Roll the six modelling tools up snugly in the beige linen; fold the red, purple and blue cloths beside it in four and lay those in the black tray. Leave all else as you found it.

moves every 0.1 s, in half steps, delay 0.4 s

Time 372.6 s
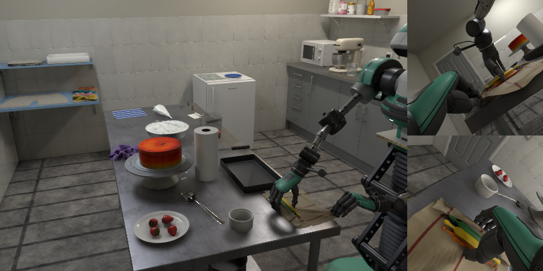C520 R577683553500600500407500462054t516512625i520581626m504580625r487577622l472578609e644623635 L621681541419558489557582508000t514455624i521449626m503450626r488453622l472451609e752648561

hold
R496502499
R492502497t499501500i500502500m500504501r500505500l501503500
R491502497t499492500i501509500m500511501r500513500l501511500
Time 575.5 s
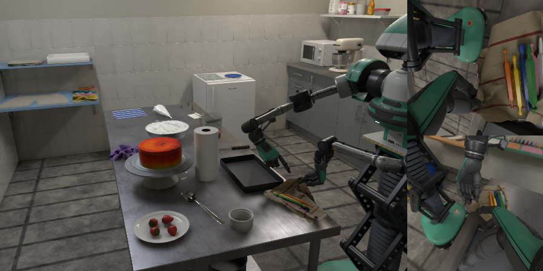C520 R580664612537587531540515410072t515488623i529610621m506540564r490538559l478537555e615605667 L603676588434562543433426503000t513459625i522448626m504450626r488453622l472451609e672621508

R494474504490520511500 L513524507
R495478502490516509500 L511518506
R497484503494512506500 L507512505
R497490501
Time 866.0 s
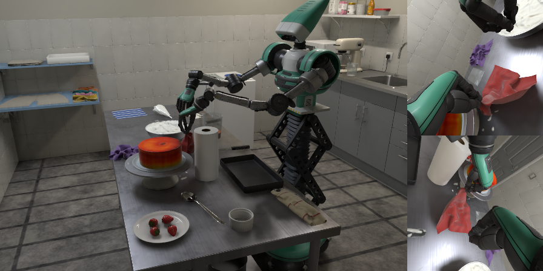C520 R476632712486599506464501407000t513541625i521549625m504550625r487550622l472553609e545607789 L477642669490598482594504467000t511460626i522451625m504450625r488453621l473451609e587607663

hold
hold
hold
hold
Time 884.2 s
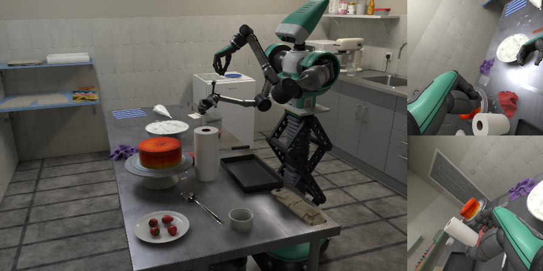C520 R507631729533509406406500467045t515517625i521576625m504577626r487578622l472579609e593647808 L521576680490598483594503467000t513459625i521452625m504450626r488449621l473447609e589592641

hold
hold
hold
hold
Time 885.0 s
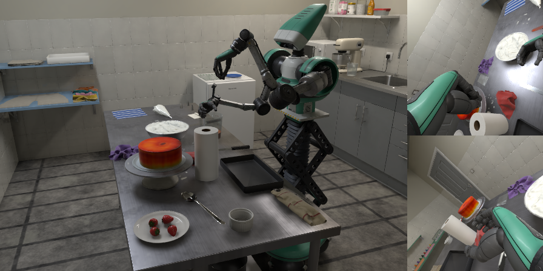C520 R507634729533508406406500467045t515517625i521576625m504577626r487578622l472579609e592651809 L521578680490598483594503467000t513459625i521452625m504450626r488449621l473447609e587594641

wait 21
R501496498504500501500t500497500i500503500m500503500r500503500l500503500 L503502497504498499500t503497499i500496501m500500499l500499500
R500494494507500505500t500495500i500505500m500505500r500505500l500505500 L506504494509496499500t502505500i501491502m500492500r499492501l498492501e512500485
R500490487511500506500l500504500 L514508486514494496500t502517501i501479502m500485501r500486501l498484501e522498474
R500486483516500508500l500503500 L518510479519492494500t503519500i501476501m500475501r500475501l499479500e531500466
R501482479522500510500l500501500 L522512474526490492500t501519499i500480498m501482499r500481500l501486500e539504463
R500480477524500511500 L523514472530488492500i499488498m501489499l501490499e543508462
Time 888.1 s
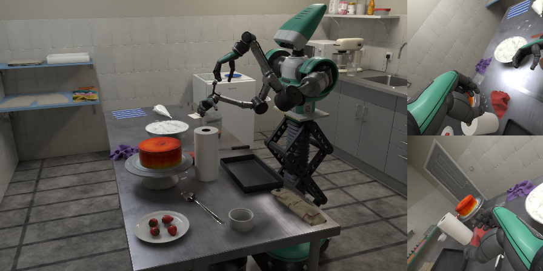C520 R507631725532524408406498466054t515512625i521581625m504581626r487582622l472584609e586648812 L526581676496600499597504475039t515480625i521427626m504425625r487424622l471425610e596596632

R499490468527500514500 L525522471532488492500
R497496467526498516500 L524526473532488494500
R496508465524498515500 L524528474532488499500
R494516464524498517500 L525530477534488501500
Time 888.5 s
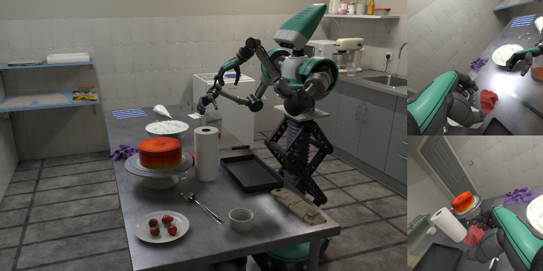C520 R507628719530543415406497465054t515512625i521581625m504581626r487582622l472584609e577645813 L531585671501598522599503485045t515483624i521423625m504424625r487423622l472420609e605601627

R492522461524498517500 L524532479533490503500
R493526459524498517500 L524534479533490503500
R493528459523498519500 L525534477533490503500
R492528461525498519500 L525534477533488503500
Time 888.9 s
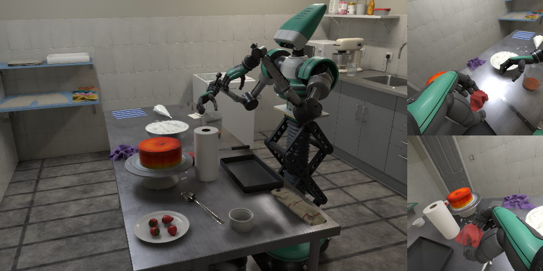C520 R506629712526561425407494463054t515512625i521581625m504581626r487582622l472584609e570642809 L536590666500590544600503494045t515483624i521423625m504424625r487423622l472420609e617611625

R492528461525498519500 L523534476533488503500
R492526461524498517500 L525534477533490503500
R494526462524498517500 L524534479533490503500
R495524460523498519500 L524534481533490503500
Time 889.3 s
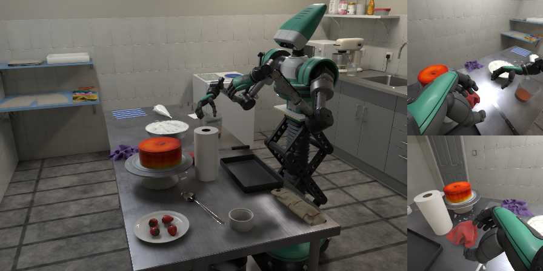C520 R504635704518576437409488460054t515512625i521581625m504581626r487582622l472584609e565640804 L541596662494576564600506503045t515483624i521423625m504424625r487423622l472420609e631621626

R496524458523498519500 L522534478533488503500
R494526458524498517500 L523534476533488503500
R494528458524498517500 L524534479533490503500
R494528458523496519500 L524534481533490503500
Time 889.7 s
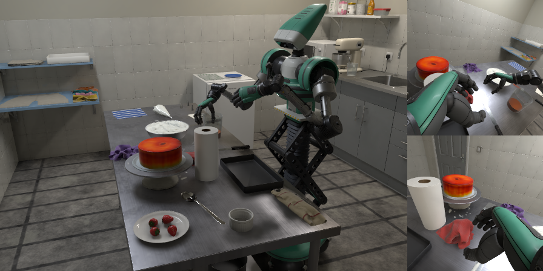C520 R502642696507588454412484455054t515512625i521581625m504581626r487582622l472584609e561638796 L546604658485556581599506514045t515483624i521423625m504424625r487423622l472420609e643632634

R495528460523496519500 L524536481533490503500
R494528462523498519500 L526536480532490505500
R496524465522500516500 L523532483528490504500
R496520469519498513500 L520526486525492502500
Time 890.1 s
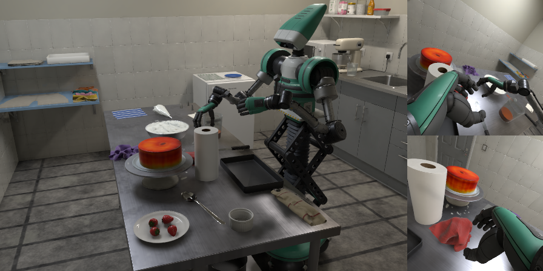C520 R500647688498595468415482451054t515512625i521581625m504581626r487582622l472584609e557635787 L550609654477537590597505523045t515483624i521423625m504424625r487423622l472420609e651641645

R495514477513498511500 L512518489518494502500
R496510486508500507500 L506512494512496502500
R500504494503500503500 L503504499
L502502501
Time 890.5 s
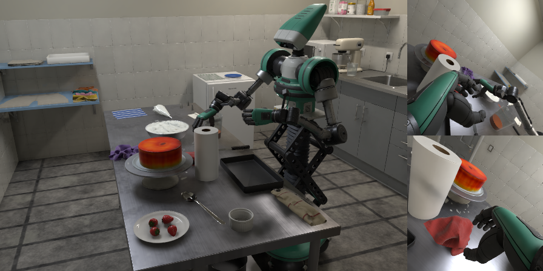C520 R499654680486598485418480446054t515512625i521581625m504581626r487582622l472584609e556633778 L556616650469514594595501532045t515483624i521423625m504424625r487423622l472420609e656646656

hold
hold
R497504497
R494508492501502498500
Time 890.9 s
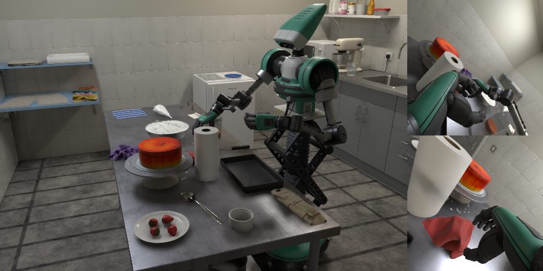C520 R498655679483598489419479445054t515512625i521581625m504581626r487582622l472584609e556632776 L556617649467509594594500533045t515483624i521423625m504424625r487423622l472420609e657648659

R490516486504504495500
R488522481505506493500
R485528478505506491500
R481532476505506491500
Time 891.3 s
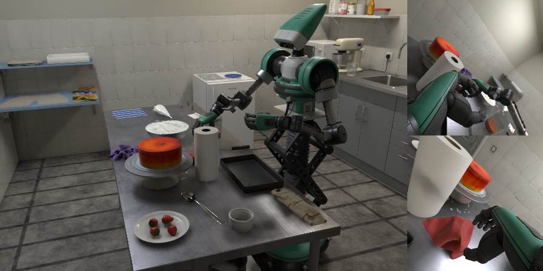C520 R498656678483598489419480445054t515512625i521581625m504581626r487582622l472584609e556632775 L556617649467509594594500533045t515483624i521423625m504424625r487423622l472420609e657648659

R483536477505506491500e489472464
R484536479503506491500e485468471
R486534486502506494500e486472478
R491530490501504496500e491478484
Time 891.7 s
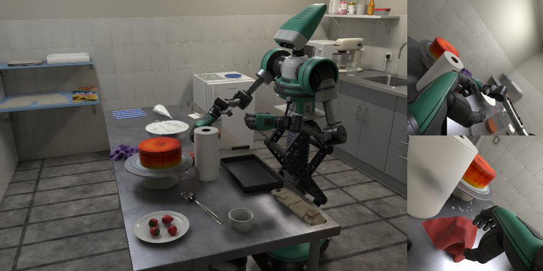C520 R495662674489599493415487448054t515512625i521581625m504581626r487582622l472584609e556628767 L556617649467509594594500533045t515483624i521423625m504424625r487423622l472420609e657648659

R496526494e494486492
R499526497e497492497
R500526500e499496497
R497526501e499498497
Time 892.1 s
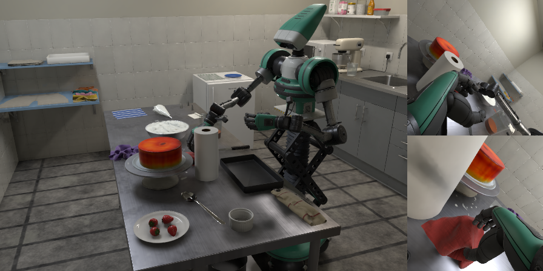C520 R492670670494600496413493451054t515512625i521581625m504581626r487582622l472584609e553622762 L556617649467509594594500533045t515483624i521423625m504424625r487423622l472420609e657648658

R500526500e499498496
R500526500e499496496
R498520499e499494496
R500518500e499496496
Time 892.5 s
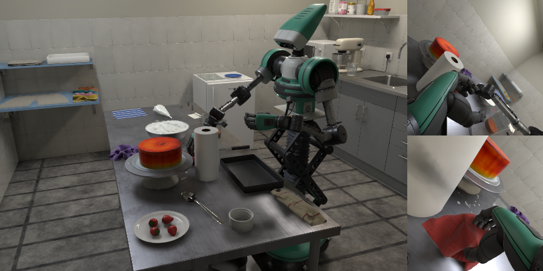C520 R492676670494600496413493451054t515512625i521581625m504581626r487582622l472584609e553621761 L556617649467509594594500533045t515483624i521423625m504424625r487423622l472420609e657648658

R500514500e497496497
R498508499e496494499
R497504501
R500500500
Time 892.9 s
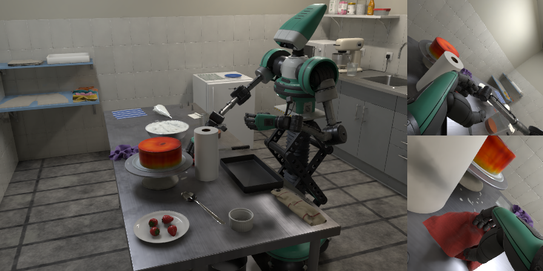C520 R491680670494600496413493451054t515512625i521581625m504581626r487582622l472584609e553620760 L556617649467509594594500533045t515483624i521423625m504424625r487423622l472420609e657648659

hold
hold
Rt500505500i500495500m500495500r500495500l500494500
hold
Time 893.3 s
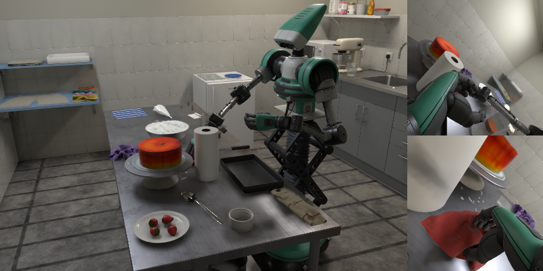C520 R491681670494600496413493451054t515512625i521581625m504581626r487582622l472584609e552619760 L556617649467509594594500533045t515483624i521423625m504424625r487423622l472420609e657648658

Ri500495500m500495500r500495500l500494500
Rt500504500i500495500m500494500r500494500l500494500
Rt500504500i500495500m500494500r500494500l500494500
Rt500504500i500495500m500494500r500494499l500494500
Rt500505500i500495500m500494500r500494499l500495500
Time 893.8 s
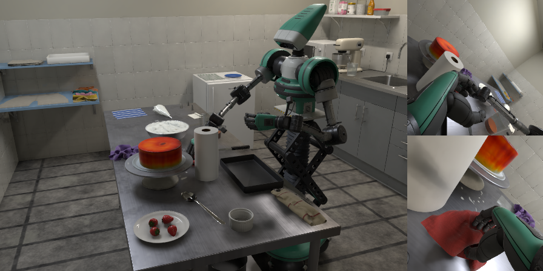C520 R491681670494600496413493451045t515516625i521576625m504576626r487577622l472578609e552619760 L556617649467509594594500533045t515483624i521423625m504424625r487423622l472420609e657648658

Rt500505500i500495500m500494500r500494500l500495500
Rt500505500i500495500m500494500l500495500
Rt500506500i500495500m500494500r500495500l500495500
Rt500506500i500495500m500494500r500495500l500495500
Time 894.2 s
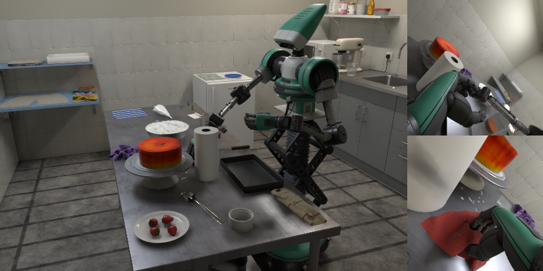C520 R491681670494600496413493451034t515521625i521570625m504569626r487570621l472571609e552619760 L556617649467509594594500533045t515483624i521423625m504424625r487423622l472420609e657648658

Rt500506500i500495500m500494500r500495500l500495500
Rt499506500i500495500m500494500r500495500l501495500
Rt499506500i500495500m500494500r500495500l501495500
Rt500506500i500495500m500494500r500495500l500495500
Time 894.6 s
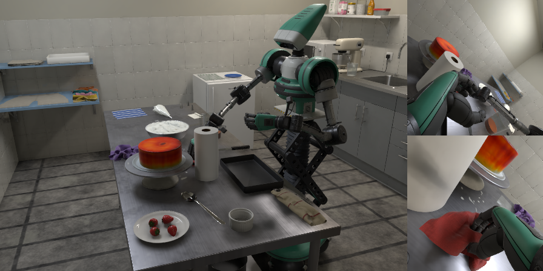C520 R491681670494600496413493451020t516527625i521564625m504561626r487564622l472565609e552619760 L556617649467509594594500533045t515483624i521423625m504424625r487423622l472420609e657648658

Rt500506500i500494500m500494500r500495500l500495500
Rt500507499i500494499m500494499r500494500l500495500
Rt500507499i500494499m500494499r500494500l500495500
Rt500508499i500494499r500494500l500495500
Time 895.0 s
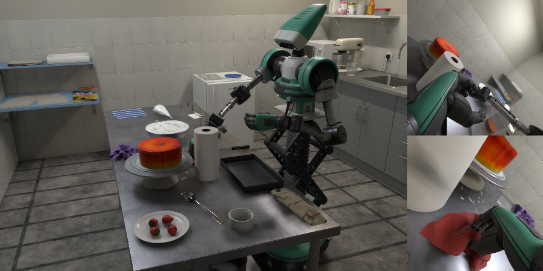C520 R491681670494600496413493451007t515534625i521558626m504554626r487558622l473558609e552619760 L556617649467509594594500533045t515483624i521423625m504424625r487423622l472420609e657648658

Ri500495500r500495500l500495500
Rt500503499i500494499
Rt500505498i499497499
Rt500512496i499495498m501495498
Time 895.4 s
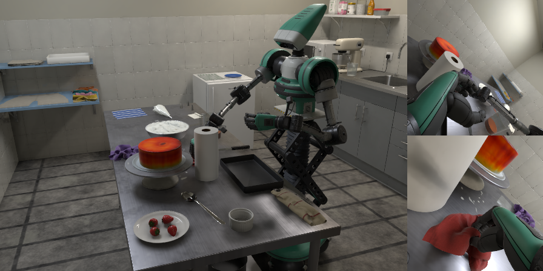C520 R491681670494600496413493451000t515538625i521553626m504550626r487550622l472552609e552619760 L556617649467509594594500533045t515483624i521423625m504424625r487423622l472420609e657648658

Rt501519494i499493497m501494497
Rt502524491i499491496m501493496
hold
hold
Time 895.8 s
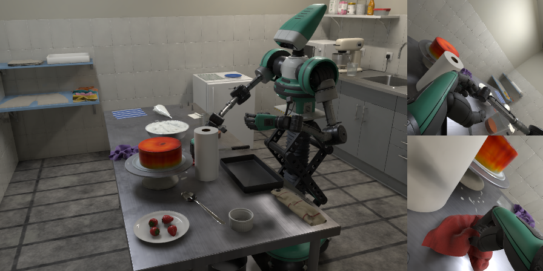C520 R491681670494600496413493451000t515537626i521550625m504549626r487547622l472549609e552619760 L556617649467509594594500533045t515483624i521423625m504424625r487423622l472420609e657648658

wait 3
R500498500
Re492490504
R499496502
R499492502
R499490502e490488505
R500484500e487484506
R499478502e487484508
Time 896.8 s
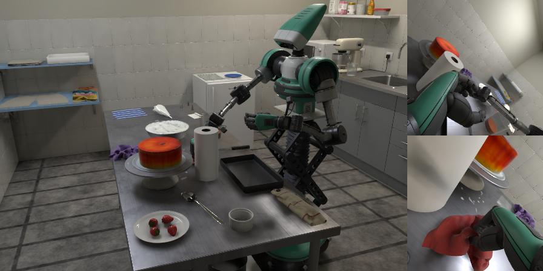C520 R491681670494600496413492451000t515538626i521550625m504549626r487547622l472549609e551618760 L556617649467509594594500533045t515483624i521423625m504424625r487423622l472420609e657648658

R501472503
R501466503
R503464503
R503460503
